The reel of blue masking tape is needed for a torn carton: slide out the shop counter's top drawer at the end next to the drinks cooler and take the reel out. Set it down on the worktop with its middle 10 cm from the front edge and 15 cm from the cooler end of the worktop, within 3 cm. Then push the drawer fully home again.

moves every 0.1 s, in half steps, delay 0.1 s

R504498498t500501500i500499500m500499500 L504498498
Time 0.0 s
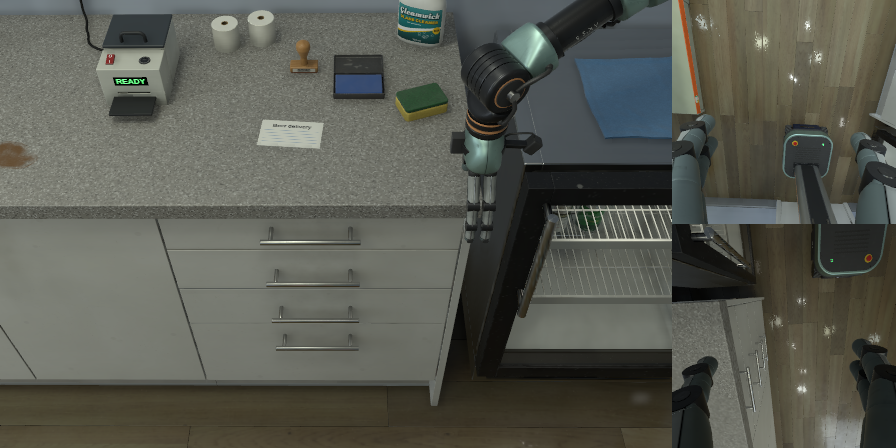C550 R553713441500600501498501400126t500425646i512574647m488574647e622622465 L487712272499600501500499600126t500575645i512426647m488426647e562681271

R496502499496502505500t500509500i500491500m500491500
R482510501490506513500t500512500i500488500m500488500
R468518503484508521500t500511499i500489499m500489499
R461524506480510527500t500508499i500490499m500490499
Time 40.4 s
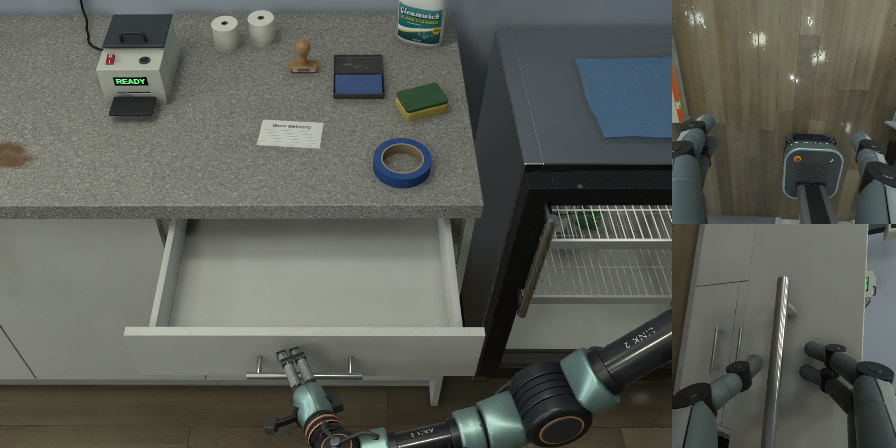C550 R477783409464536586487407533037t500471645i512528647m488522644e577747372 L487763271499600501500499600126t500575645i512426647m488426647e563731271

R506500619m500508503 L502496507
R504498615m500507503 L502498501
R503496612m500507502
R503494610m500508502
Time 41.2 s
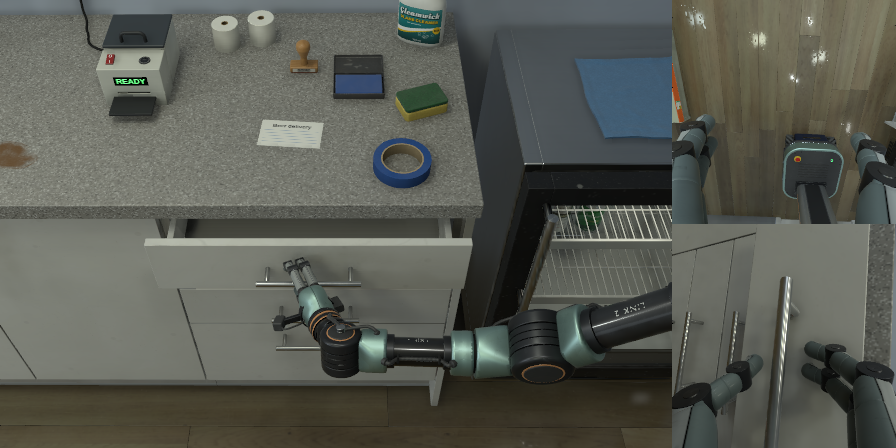C550 R478783457464536586487407534038t500471645i512528647m488525646e579750398 L487763271499600501500499600126t500575645i512426647m488426647e563731271

R501494568m500510502
R503496550
R501496538
R504496535
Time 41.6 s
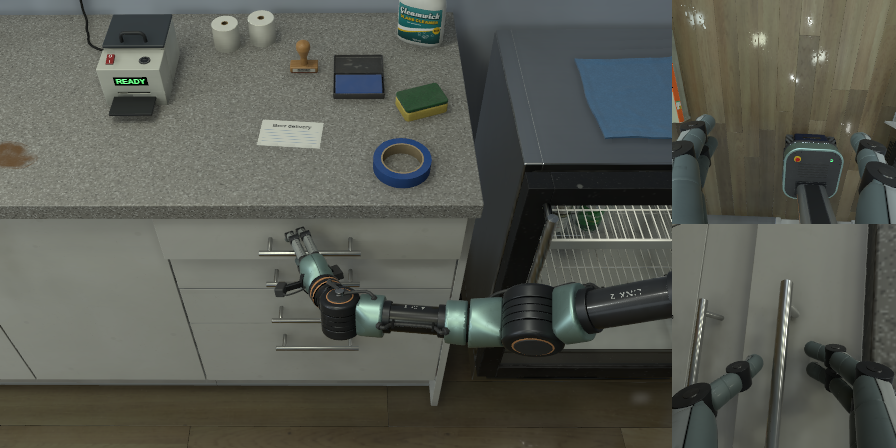C550 R478783473464536586487407534040t500471645i512528647m488530647e577746407 L487763272499600501500499600126t500575645i512426647m488426647e563731271

R504498535
R505498526500500500500m500501500
R505498514m500498499
Rm500498500
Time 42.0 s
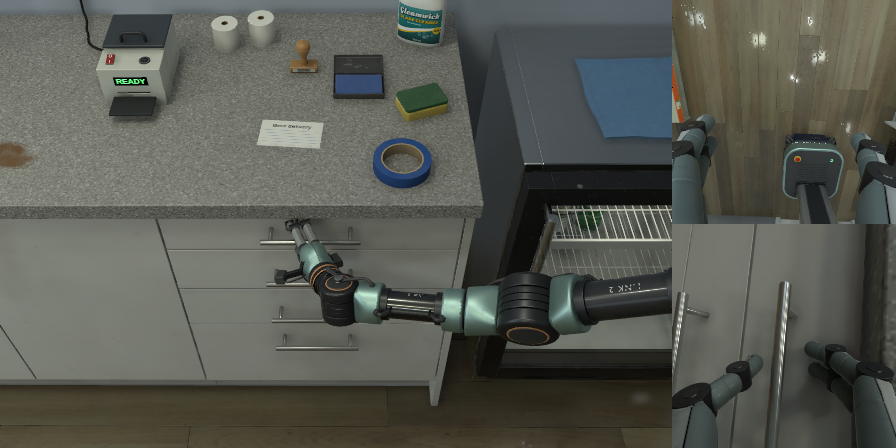C550 R477783479464536586487407533041t500471645i512528647m488531647e575743409 L487763271499600501500499600126t500575645i512426647m488426647e563731271

R506500509m500498500 L503496502
L503496502
R506500492t500491500i500509500m500510501
R504500465t500483500i500518500m500522500
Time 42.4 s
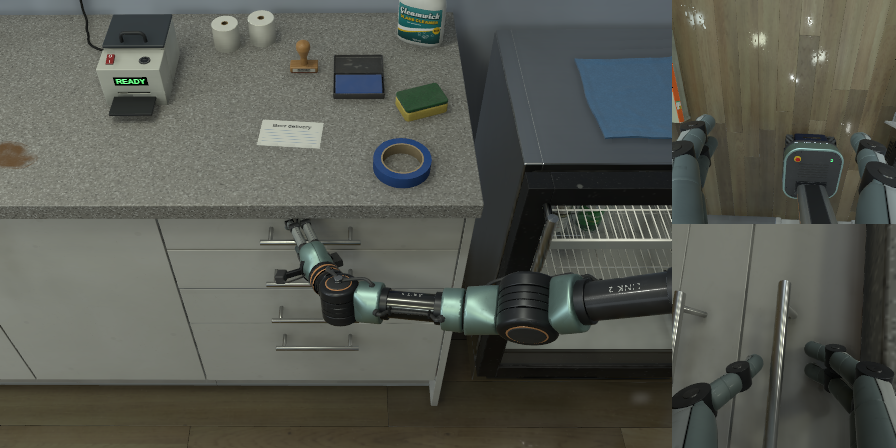C550 R477783479464535586487406533039t500471645i512528647m488527646e575743410 L487763271499600501500499600126t500575645i512426647m488426647e563731271

R502496434t500476500i500524500m500531499
R503492412t500474500i500527500m500527499 L501498498
R504486408t500473500i500527500m500524500
R504482411t500478500i500522499 L503498500
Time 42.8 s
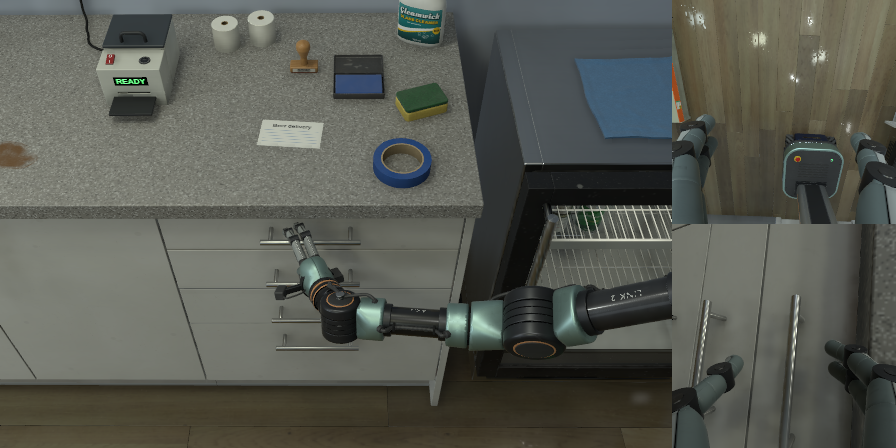C550 R478783468464536586487407534090t500447646i512552647m488556647e578748404 L487763272500600501500499600126t500575645i512426647m488426647e562731271

R504486428m500511500
R503490450t500494499
R503494470
R501496488 L503498500
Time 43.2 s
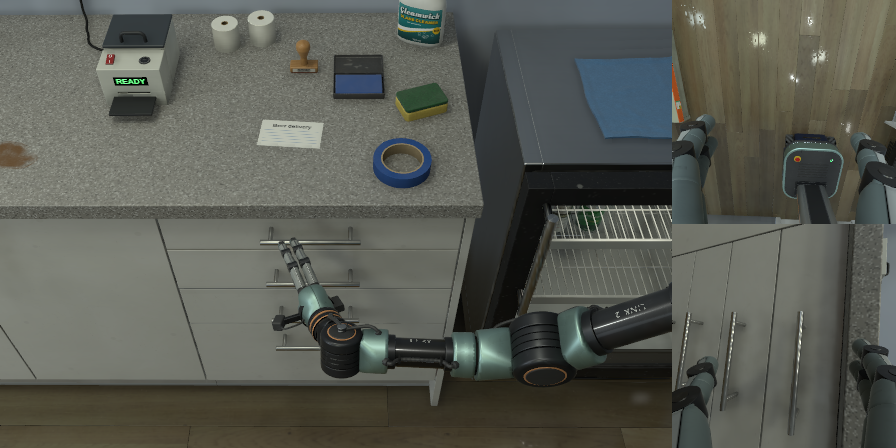C550 R478780451464536586487407534126t500425646i512574646m488574647e579752394 L487763272499600501500499600126t500575645i512426647m488426647e563731271

R502498497
hold
Rt500501500
R503496500
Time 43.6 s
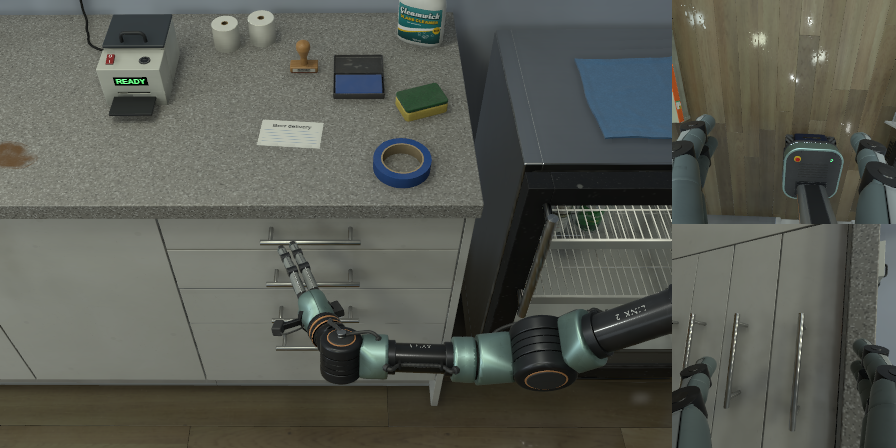C550 R478780450464536586487407534126t500424645i512574646m488574647e579752394 L487763272499600501500499600126t500575645i512426647m488426647e563731271

hold
hold
hold
hold
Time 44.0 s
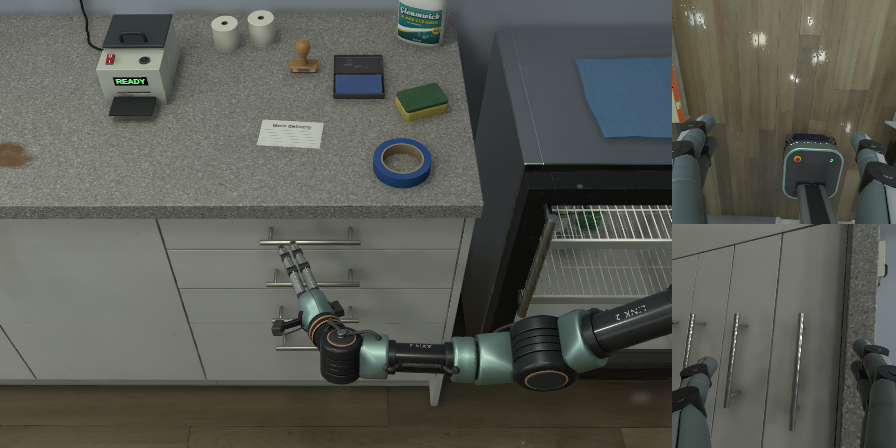C550 R478780450464536586487407534126t500425645i512574646m488574647e579752394 L487763272499600501500499600126t500575645i512426647m488426647e563731271

hold
hold
hold
hold
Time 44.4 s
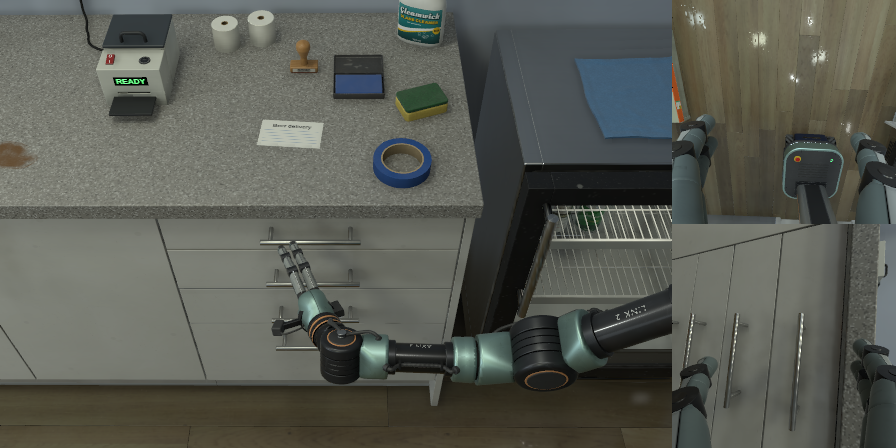C550 R478780450464536586487407534126t500425645i512574646m488574647e579752394 L487763272499600501500499600126t500575645i512426647m488426647e563731271

done
